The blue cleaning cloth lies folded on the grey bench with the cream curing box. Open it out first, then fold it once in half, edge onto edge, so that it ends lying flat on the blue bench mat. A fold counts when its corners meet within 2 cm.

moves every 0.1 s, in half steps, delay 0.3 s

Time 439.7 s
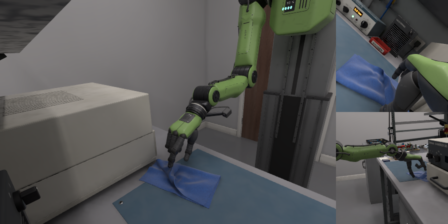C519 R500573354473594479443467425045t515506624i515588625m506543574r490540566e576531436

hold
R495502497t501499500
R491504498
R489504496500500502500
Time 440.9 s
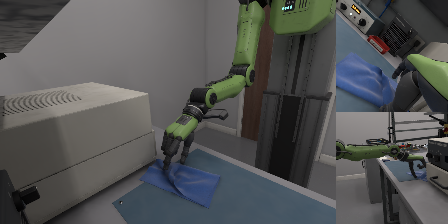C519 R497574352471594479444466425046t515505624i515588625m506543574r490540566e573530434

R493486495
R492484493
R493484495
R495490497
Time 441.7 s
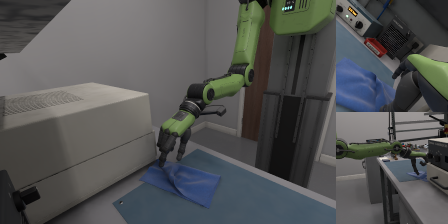C519 R494570350471594479444466425045t515505624i515588625m506543574r490540566e571528433

R510500498504502489500t500512500i500488500
R518502496507504478500t500512500
R521502493510506471500t500511500i500488500
R521502493512506469500t500509500i500489500
R523506495512506471500t500508500i500495500
R523512495512504473500t500498500i500498500
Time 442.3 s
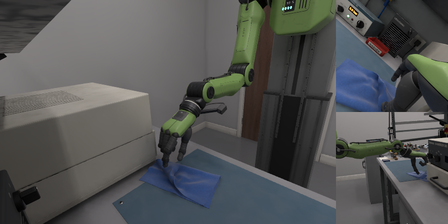C519 R496570350476595481441470425034t515513624i515580626m506543574r490540566e570528431

R521520495512502479500t501503499i501493498m500500499r500500499
R518522496507500486500t500502500i500498500m500500501r500500501
R512524499505500493500t500503500i500498500m500501500r501500500
R508520500503500495500t500506499i500495499m500500498r500501498
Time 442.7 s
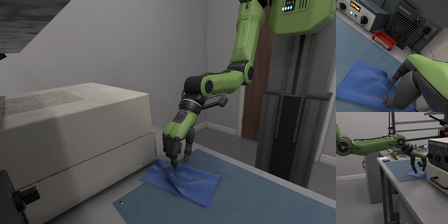C519 R502572350498600491434492426019t515523624i515570626m506543574r490540566e567525427

R502516500t500501500i500499500m499500500r500501500
R502512500t500505499i500496499m500500499r500500499
R500506500t500499501i499504501m500500502r500499502
hold
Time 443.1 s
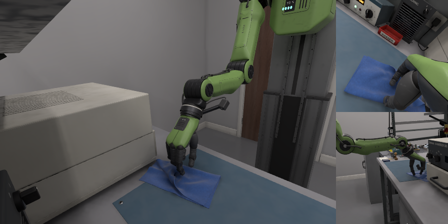C519 R505577349505600495433500426014t515526624i516565625m506544573r490540565e566524425

Ri499505501r500500501
Rt500498500
hold
R507504494502494502500i500503500
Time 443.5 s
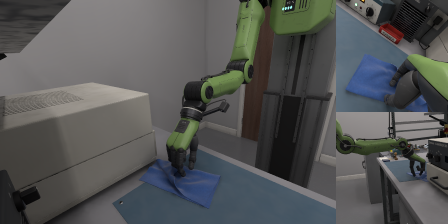C519 R505578349505600495433500426012t515528624i515565625m506543574r490540566e566524425

R515502486503488503500
R521502483505484503500
R521502483507480505500
R521502483508476507500t500503500i500498500m500500499
R521504483510474508500t501507499i501493499m500500497r500500497
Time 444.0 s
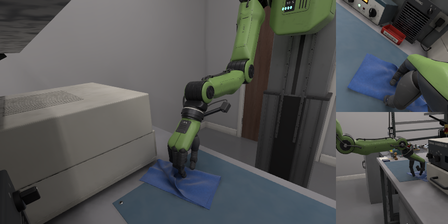C519 R506578348504600496436500423015t515526624i515568625m506543575r490540566e567524424

R521504485510474508500
R521502485510474508500t500505499m500500497r500500497
R521502485510472508500t500502500i500499500m500500497r500500497
R517500486508474508500t499500500i499501500m500500497
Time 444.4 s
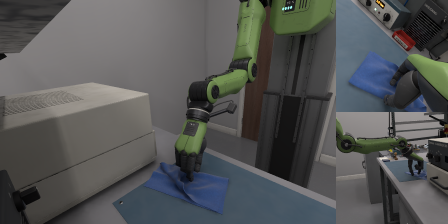C519 R510578345499600502449501414011t515529624i515566625m506543573r490540565e568523421

R510496492505484505500i499502501r500501498
R505488497t499499500r500501500
R500476498500498500500t500499501m500500501r500500501
R500468500m500500502r500500502
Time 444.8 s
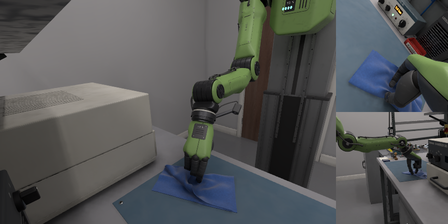C519 R513578343493599507466504406005t516533623i516561624m506544569r490540561e569521418

R500476500t500494501i500504501m500500505r500499505
Rt500495500i500504500m500500505
Rm500500502
Rm500500501
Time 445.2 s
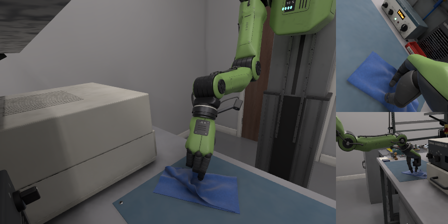C519 R514574342492599508469505405007t515531624i515564625m507543570r490541562e569521418

R498500500500502500500t500505500i500496500
R497500503497512495500i500497500
R495500507492522490500i500496500
R494500510489528488500t500501500i500499500
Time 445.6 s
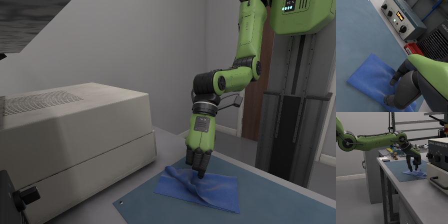C519 R514573342492599508469505405014t515527624i515567625m507543574r490540566e570521418

R492500510487528488500t500504499i500495499m500500499r500500499
R492498510488528490500t500501500i500498500m500500501r500500501
R492500510488528490500t500503499i500497499m499500500r500501500
R492500510485530489500t501507498i501494498m500500498r500501498
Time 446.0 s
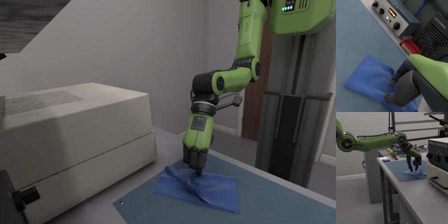C519 R513573343497600505459503409007t515531624i516564625m507543574r490540566e570522419

R492500512485530489500t500501500i500499500m500501500r500500499
R492502512486528491500t500504499i500496499m500500499r500500499
R492500510484528491500t500507498i501493498m500500497r500500497
R494502511484528491500t499496501i499504501m500500501r500500501
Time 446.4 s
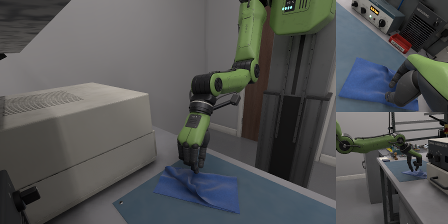C519 R512573345505600494439499420001t515536623i516559624m506543573r490541565e571524423

R494500511482528492500i499506502
R494500511482526492500t500493502m500500502
R492502512480526492500m500500501
R492502512478526493500
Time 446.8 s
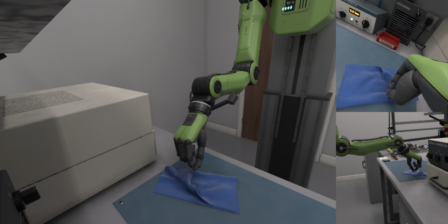C519 R511573346509598483426496433000t516540622i517554623m506543571r490541563e572527427

R494504511480524492500
R496510509485518495500
R497520507489512498500
R498522502
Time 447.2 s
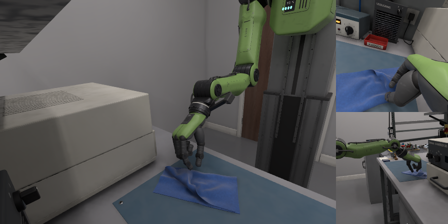C519 R509573348510594466413492451004t515533624i516561625m507543574r490541566e575529431

R500518500
R500512500500500500500
R500510502
hold
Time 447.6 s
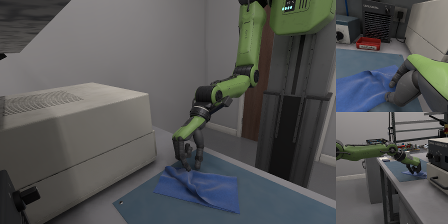C519 R509576349509590457409490460004t515533624i516561625m507543574r490541566e576530434

hold
hold
R500502500498500500500t499489500i499509500
R498502498497502503500t499483500i499513500
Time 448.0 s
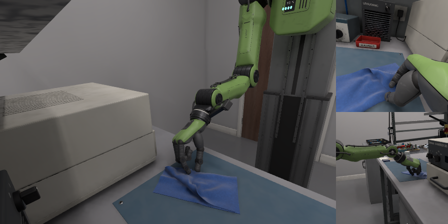C519 R509578349509590457409490460004t515533624i516561625m507543574r490541566e576530434

R496502499500500500500t499482499
R496504499503498497500t499486499
R495504497505498497500t499490500
R495504495505498497500
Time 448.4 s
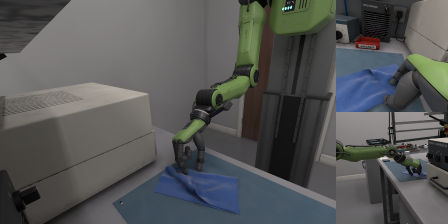C519 R508577349508589456409489461018t516524624i515570625m507544574r490541566e576530434

R495502497t498496501
R495504497504498499500
R493504497504498499500t498500501
R493504497504498499500t498502501
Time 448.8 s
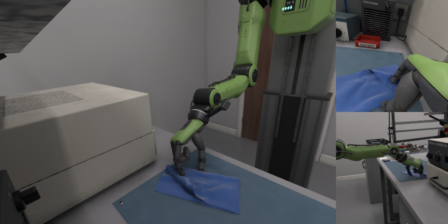C519 R507578348510591459409492460029t515514623i515574625m507544574r490541566e574529433

R493504497t498504501
R493504497502500500500t500505500i501496500
Rt500512499i501491499m500500497r500500498
Rt501517497i502486497r500500497
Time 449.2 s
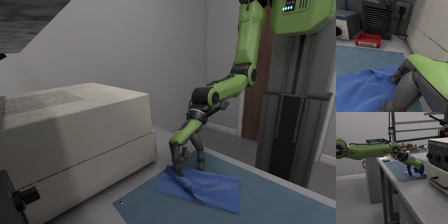C519 R506577348511592461409494459032t515512625i515574625m507544574r490541566e572528431

Rt500516497i501487497m500500497
Rt499508499i500494499m500500497r500500497
Rt499498501i499502502m500500497r500500497
Rm500500497
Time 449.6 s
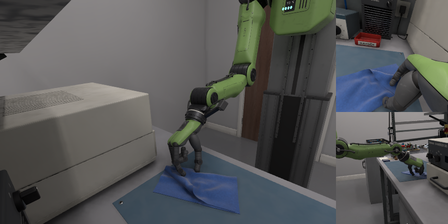C519 R506578348512592462409495459012t516526623i516562623m507543571r490541563e572528431

Rt500498501i500501501r500501498
Rr500501499
hold
Rt500499500i500501500m500500501r500500501
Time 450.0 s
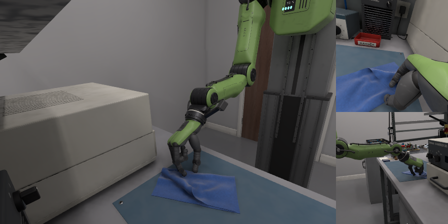C519 R506578348512592462409494459010t516528623i516562624m507544568r490541560e572528431

R495500497498500502500t500494501i499508501m500500502r500499503
R493500495t500488501i499516501r500499505
R495500497498502502500t499487501i499517501m500500502r500499505
R498502498t499488500m500500502
R498502498500500500500t499490500m499500505r500500502
R496502499502500500500t499492500
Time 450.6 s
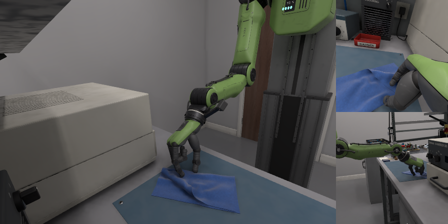C519 R505578347511592461409493459018t516523624i515569625m507543569r490541562e571528431

R495502497504498499500t499493500
R495502497
R495502497502500500500t498497500
hold
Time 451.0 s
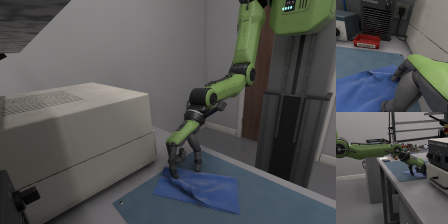C519 R504577347510592461409493459034t516513624i515580626m506543574r490540566e571527430

Rt498500500
Rt499504500i500496500
Rt500511499i501490499m500500497r500500498
Rt500516499i501485498r500500497
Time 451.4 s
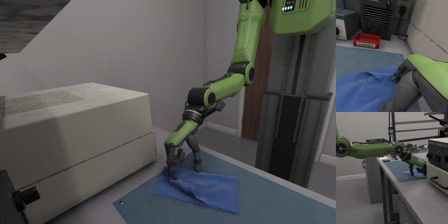C519 R503577346511592463409494458038t516509624i515580626m506543574r490540566e569527429

Rt500515499i501487498m501500497r500500497
Ri500493499m501500497r500500497
R500500500500500500500t500503500i500498500m500500497r500500497
Rt499499500i499501501m500500497r500500497
Rt499500500i499500501r500501498
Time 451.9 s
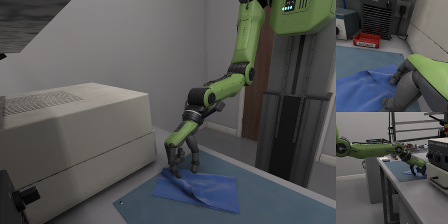C519 R503578346511592463409494458017t516523624i516566624m506543571r490540563e569527429

Rm500501499
Rm500500501r500500501
Rm500500502r500500502
R498494498495502503500m500500503r500500503
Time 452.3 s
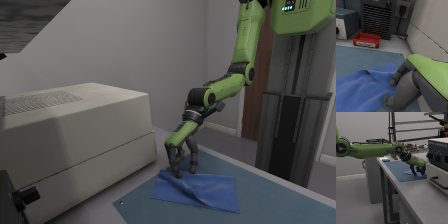C519 R503578346511592463409494458013t515526624i515565625m507544567r490541560e569527429

R500486498493502506500t500499500m500500503r500500502
R503474497497494507500r500499502
R509462496506488509500t500495501i500508501m500499503r500499504
R511454493512482508500t500488501i500514501m500500502
R513454493514480507500i500514500m500500502
R511452493514478509500m499501502
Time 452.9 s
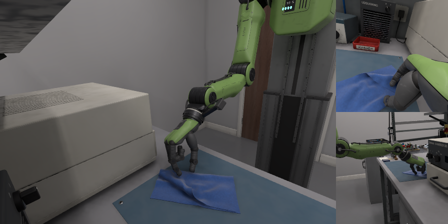C519 R503575346509591460410490458014t515525624i515564625m507543571r490541563e571527430

R511458495514480507500
R507472496
R503490497502496502500
R502500500
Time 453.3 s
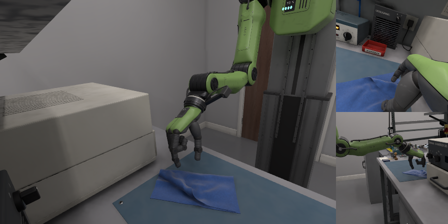C519 R505566345508595470417489445032t515514625i515579625m506543573r490540566e571527428

hold
R498504500t500506500i500495500
R486520501503504495500t500513500i500488500
R474536502507506492500i500488500
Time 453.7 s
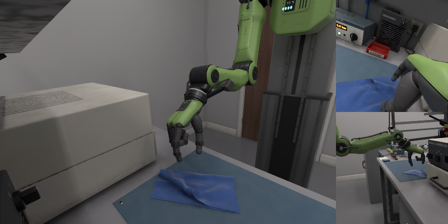C519 R506563345507596474420490441034t515513625i515580625m506544574r490540566e571526427

R467544501508506492500t500502500i500498500
R470544503509506494500t500506499i500494499m500500498r500500497
R479538505t500500499i500498500m501500500r500500499
R490530502502502500500t500505499i500494499m500500499r500500499
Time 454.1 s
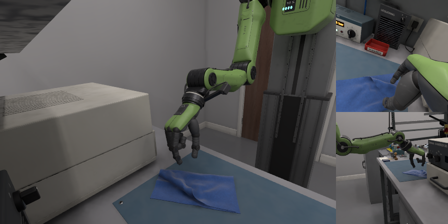C519 R504566345509597476419493442018t515524625i515570625m506544574r490540566e568525426

R498524500t500501500i500499500m500500501r500500502
R500516500t500502500i500498500r500500501
R498512500t500500501i500500501
R498510500t500502500i500497500
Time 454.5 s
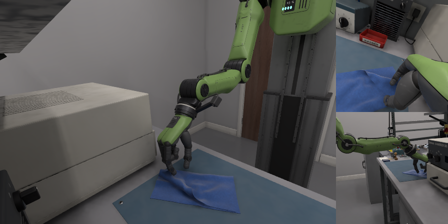C519 R500574346512597479417498444014t515526624i515567625m506543573r490540565e563523425

Rt500499500i499500500
Rt500499500
hold
Ri500501500
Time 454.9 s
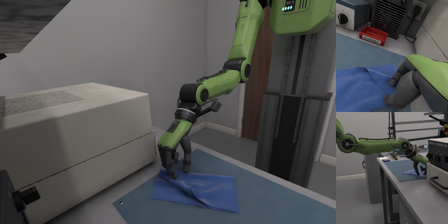C519 R499577346511597479417498444012t515528624i516566626m506543574r490540566e563522424

R500500500502500498500t500504500i501495500
R500500500503500497500t500505500
R498500498505498497500i500495500
R498502498t500504500i500495500
R497500497t499504500i500495500
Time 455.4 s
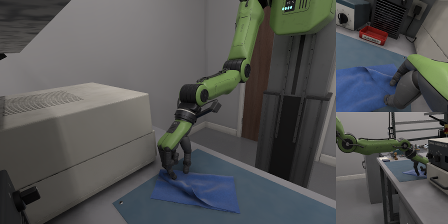C519 R499577346511597479417498444013t515527624i515566625m506544574r490540566e562522424

R497500497t500504500i501495500
R498500498t500504500i501495500
R496500499t500504500i501495500
R496500499t500504500i501494499
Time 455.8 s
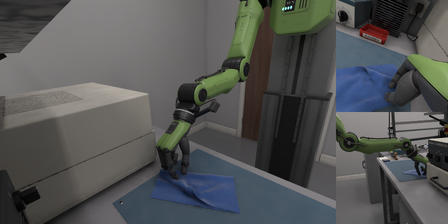C519 R499578346513597482417501444002t515534624i516558626m506544574r490540566e561521423

R497500497t500504500i501494499
R497500497t500505500i500495499
Rt500505500
R496500499t500507500
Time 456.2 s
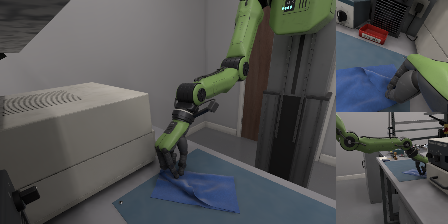C519 R498577345513598482417501444000t515538624i517552626m506544574r490540566e560520422

R496500499t500508499
R495500497498500500500t501506498i501496499
Rt501512496i502489496m500500498r500500498
R498498498498500502500t501512496m500500497r500500497
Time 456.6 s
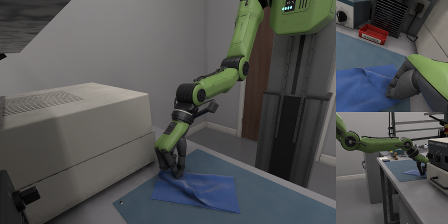C519 R498578345513597482417501444000t515539626i517550625m506544574r490540566e560520422

R498494498m500500497r500500497
R498490498m500500497r500500497
R497484497m500500497r500500497
R497482497m500500497r500500497
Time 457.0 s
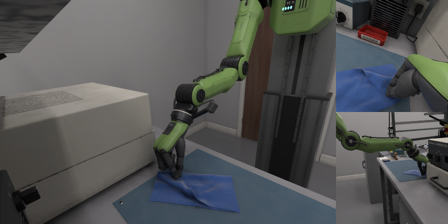C519 R497577344512597481417500444000t514541626i517550625m506544572r490540564e559520422

R497486497m500500497r500500497
Rm500500497r500501498
Rt501505498i500498499m500500499r500501500
Rm500500503r500501503
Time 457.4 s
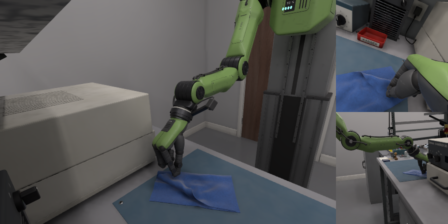C519 R496575344512597481417499444000t514541626i517550625m506544568r490540560e559520422

Rt501507498i500495499m500500504r500500504
Rt501507498i501494498r500500502
R502500502t501506498m500500501
R509502504497498505500t501502498i500499499m500500501r500500501
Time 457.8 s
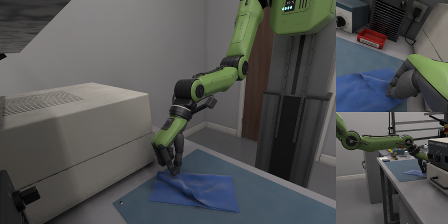C519 R496574344512597481417499444000t514541625i517552626m506544566r490541559e559519421

R515502505494496510500t501496499i499510502m500500503r500499503
R518502506494494511500t501493499i499512501m500500504r500499504
R518502506494494511500
R513508505t500495500
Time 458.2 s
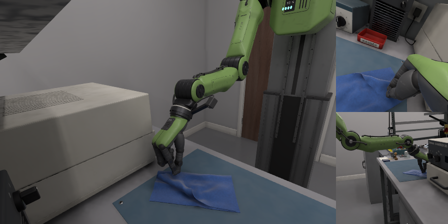C519 R496574344512597481417499444000t514540625i517550625m506544570r490541562e560520422

R507510503499498504500t500498500
R502510500
R500510500
R500510498
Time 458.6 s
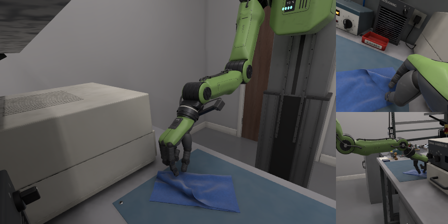C519 R500575345505597477420490441004t515533624i516560626m506544574r490540566e565524426

R500510500i499500499
hold
hold
hold
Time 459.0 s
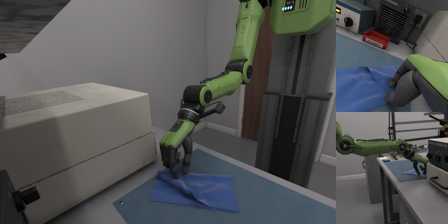C519 R500577345504597477420489440006t515532624i516561626m506544574r490540566e565524426

Rt500501500
R500502498503500497500t500496501i500504501
R497502497507498494500t500483502i499516502
R495504495507498494500t500471501i499528501
R495504497t500471499i500527499
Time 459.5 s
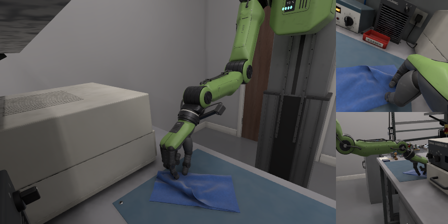C519 R500578345504597477420490440004t515533624i515561625m506544574r490540566e565524426

R498506498t499474498
R496506499502500500500t499482497
R495504497t499488498i500502500
R495504495502500500500t499494498
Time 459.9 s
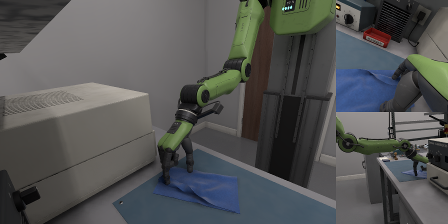C519 R499577344507598481421494439046t516506625i515590626m506544574r490540566e563522423

R495502495t499498499
R495500495502500500500t499501500
R495500497t499504501
R495500495t499505502
